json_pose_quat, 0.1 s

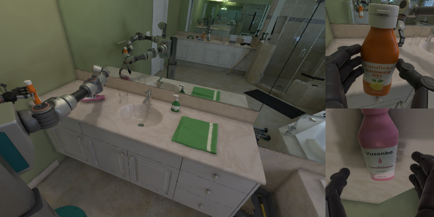R 598 -663 80, 17 30 -94, -88 47 0, 110, tips 0 -65 145, 23 63 146, 0 63 147, -23 63 146. L 615 -243 209, 21 -97 -11, -98 -21 0, 57, tips 0 36 144, 23 -39 146, 0 -38 146, -23 -35 146. Base. Camera -714 -260 795, 56 -60 -57, -69 -72 7
{"right": {"position": [0.598, -0.663, 0.080], "rotation": [0.151, -0.505, 0.845, 0.089], "gripper": 0.110, "thumb": [0.000, -0.065, 0.145], "index": [0.023, 0.063, 0.146], "middle": [0.000, 0.063, 0.147], "ring": [-0.023, 0.063, 0.146]}, "left": {"position": [0.615, -0.243, 0.209], "rotation": [0.420, 0.579, -0.468, 0.519], "gripper": 0.057, "thumb": [0.000, 0.036, 0.144], "index": [0.023, -0.039, 0.146], "middle": [0.000, -0.038, 0.146], "ring": [-0.023, -0.035, 0.146]}, "base": [0.000, 0.000, 0.000]}

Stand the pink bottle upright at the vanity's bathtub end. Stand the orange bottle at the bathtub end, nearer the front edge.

{"right": {"position": [0.598, -0.663, 0.081], "gripper": 0.111, "thumb": [0.000, -0.065, 0.146], "ring": [-0.023, 0.063, 0.147]}, "left": {"position": [0.615, -0.243, 0.210], "rotation": [0.420, 0.578, -0.468, 0.519], "gripper": 0.042, "thumb": [0.000, 0.005, 0.134], "index": [0.023, -0.022, 0.143], "middle": [0.000, -0.019, 0.143], "ring": [-0.023, -0.017, 0.142]}}
